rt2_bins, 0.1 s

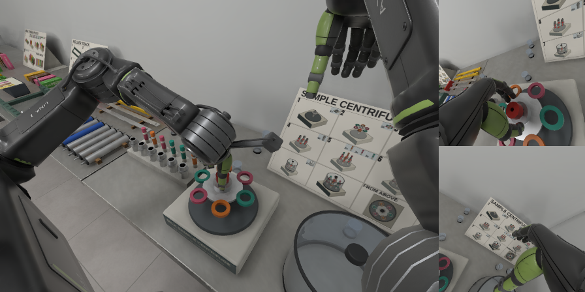R 520 -212 422, 0 0 -100, 100 0 0, 96, tips 15 -12 123, 21 106 124, 4 106 125, -13 107 122, -28 104 102. L 426 -66 173, 0 0 -100, -76 -65 0, 49, tips 15 -15 124, 24 -79 125, 7 -79 125, -10 -40 66, -22 -39 60. Base. Camera 164 -307 550, 57 54 -62, 67 -74 -3

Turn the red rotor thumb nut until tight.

0 128 128 128 128 128 128 0 128 128 128 128 128 128 128 128 128 128 128 128 128 128 128 128 128 128 128 128 128 129 128 126 128 127 130 128 128 130 128 128 128 128 128 128 128 128 128 128
